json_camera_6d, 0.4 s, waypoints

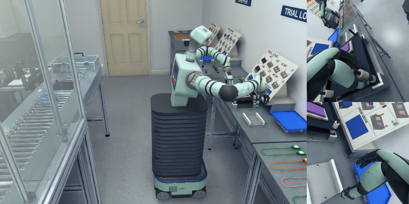R 689 13 1508, 3 88 47, 83 -28 48, 66, tips 13 0 105, 18 78 105, 3 78 105. L 589 -126 1866, 3 89 45, -28 -43 86, 27, tips 12 -19 104, 18 -59 105, 3 -59 105. Base. Camera 877, -3 -88 -47
{"right": {"position": [0.689, 0.013, 1.508], "rotation": [-0.551, -0.378, 0.744, 0.834, -0.278, 0.476], "gripper": 0.066, "thumb": [0.013, 0.000, 0.105], "index": [0.018, 0.078, 0.105], "middle": [0.003, 0.078, 0.105]}, "left": {"position": [0.589, -0.126, 1.866], "rotation": [-0.959, 0.157, -0.238, -0.283, -0.427, 0.859], "gripper": 0.027, "thumb": [0.012, -0.019, 0.104], "index": [0.018, -0.059, 0.105], "middle": [0.003, -0.059, 0.105]}, "base": [0.000, 0.000, 0.000]}

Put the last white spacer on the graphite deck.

{"right": {"position": [0.689, 0.013, 1.507], "rotation": [-0.551, -0.377, 0.745, 0.834, -0.278, 0.477], "gripper": 0.066, "thumb": [0.013, 0.000, 0.105], "index": [0.018, 0.079, 0.105], "middle": [0.003, 0.078, 0.105]}, "left": {"position": [0.589, -0.130, 1.864], "rotation": [-0.959, 0.152, -0.238, -0.281, -0.431, 0.858], "gripper": 0.028, "thumb": [0.012, -0.019, 0.104], "index": [0.017, -0.060, 0.105], "middle": [0.004, -0.060, 0.105]}, "base": [0.000, -0.001, 0.000]}
